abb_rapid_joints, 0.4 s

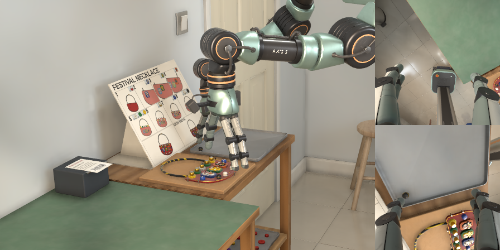R joints -7 37 75 46 -76 -130, 335 -464 56, -8 14 -99, -47 87 16, 126, tips 0 -75 145, 12 74 147, -12 74 147. L joints 41 -12 58 -9 -99 96, 614 134 243, 0 0 -100, 0 -100 0, 126, tips 0 75 145, 12 -74 147, -12 -74 147. Torso joints 945. Base. Camera 1195 1283 699, -38 -88 -29, -91 41 -4
T_ROB_R: MoveAbsJ [-7.2,36.5,74.6,46.2,-76.3,-130.1], vmax, fine, tool0;
T_ROB_R: g_MoveTo 126.1;
T_ROB_R: Set_thumb [0.0,-75.2,145.4];
T_ROB_R: Set_index [11.5,73.8,146.6];
T_ROB_R: Set_middle [-11.5,74.0,147.0];
T_ROB_L: MoveAbsJ [40.8,-11.5,58.2,-8.8,-99.5,96.1], vmax, fine, tool0;
T_ROB_L: g_MoveTo 126.1;
T_ROB_L: Set_thumb [0.0,75.1,145.4];
T_ROB_L: Set_index [11.5,-74.1,146.5];
T_ROB_L: Set_middle [-11.5,-74.1,146.5];
Set_torso [945.0];
Set_base [0.0,0.0,0.0];

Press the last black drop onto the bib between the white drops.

T_ROB_R: MoveAbsJ [-6.0,35.0,71.2,45.0,-74.8,-132.0], vmax, fine, tool0;
T_ROB_R: Set_index [11.5,74.3,146.4];
T_ROB_R: Set_middle [-11.5,73.9,147.1];
Set_base [-0.2,-0.1,0.0];
